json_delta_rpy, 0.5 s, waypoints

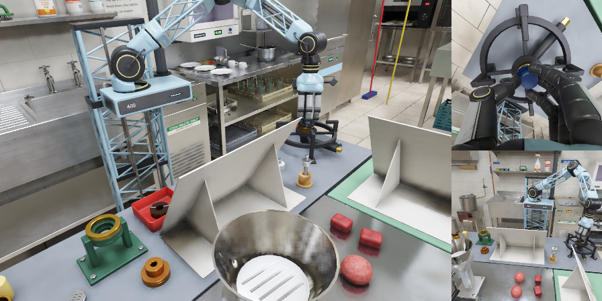R 629 492 129, 6 -5 -100, 69 -72 8, 31, tips 0 -23 175, 30 11 176, 0 32 180, -30 10 175. Camera 1333 -410 587, -72 50 -48, 59 80 -5

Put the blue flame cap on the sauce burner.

{"arm": {"position": {"x": 5.1, "y": 4.2, "z": -4.5}, "rotation": {"roll": -0.1, "pitch": 0.2, "yaw": -51.3}, "grip": 0.11, "thumb": {"thumb_x": 0.0, "thumb_y": 13.0, "thumb_z": -4.0}, "index": {"index_x": 0.0, "index_y": -0.6, "index_z": -0.8}, "middle": {"middle_x": 0.0, "middle_y": -25.4, "middle_z": -7.5}, "ring": {"ring_x": 0.0, "ring_y": -0.7, "ring_z": -0.1}}}
